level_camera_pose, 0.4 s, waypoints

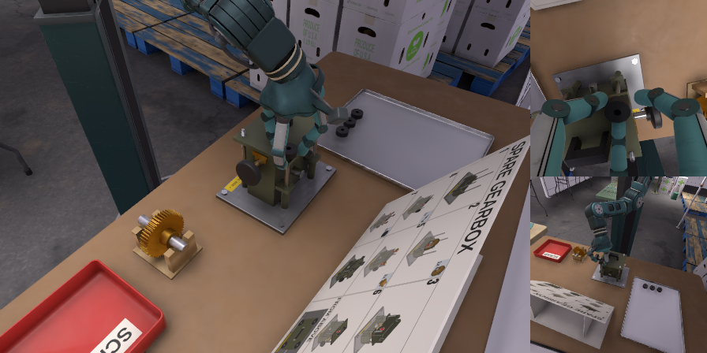R 43 410 479, 0 100 0, -98 0 -19, 36, tips 0 -24 153, 27 15 153, -21 12 153. Base. Camera 571, 1 70 71, 100 -1 0
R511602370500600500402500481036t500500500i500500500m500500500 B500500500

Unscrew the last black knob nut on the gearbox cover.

R511603370500600500402500478009t500522488i469482483m526485482
